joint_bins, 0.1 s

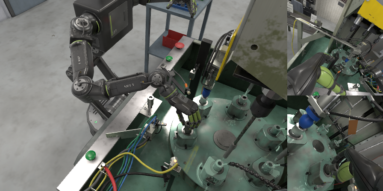R joints 68 49 -54 88 38 -64 23, 658 -332 1017, 31 -24 -92, 95 14 29, 21, tips 15 30 124, 21 63 125, 4 67 126, -12 59 122, -27 61 109. L joints 80 46 -33 133 73 -87 117, 405 75 1237, 18 -85 -50, -96 -26 10, 96, tips 15 12 123, 21 -106 124, 4 -106 125, -13 -107 122, -28 -104 102. Torso joints 405. Camera 728 -820 1719, -32 56 -76, 86 51 2

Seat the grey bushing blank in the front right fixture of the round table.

128 128 128 128 128 128 128 16 128 128 128 128 128 128 128 128 128 128 128 128 128 128 128 128 128 128 128 128 128 128 255 128 128 128 128 128 128 128 128 128 128 128 128 128 128 128 128
